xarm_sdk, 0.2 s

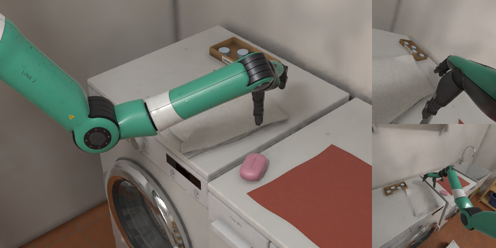R 765 -157 94, 22 12 -97, 88 42 25, 116, tips 21 -10 153, 30 127 155, 6 126 155. Camera -152 -1028 962, 48 64 -60, 79 -62 -4
arm.set_servo_cartesian([764.7, -156.9, 93.6, 165.8, -0.7, 115.7])
arm.set_gripper_position(830)
arm.move_thumb(21.1, -10.2, 152.9)
arm.move_index(30.4, 126.7, 154.6)
arm.move_middle(5.5, 126.1, 154.7)

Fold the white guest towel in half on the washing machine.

arm.set_servo_cartesian([801.1, -157.1, 89.4, 165.9, -0.2, 107.7])
arm.set_gripper_position(840)
arm.move_thumb(21.1, -12.0, 153.0)
arm.move_index(29.4, 127.9, 154.7)
arm.move_middle(5.5, 126.6, 154.7)
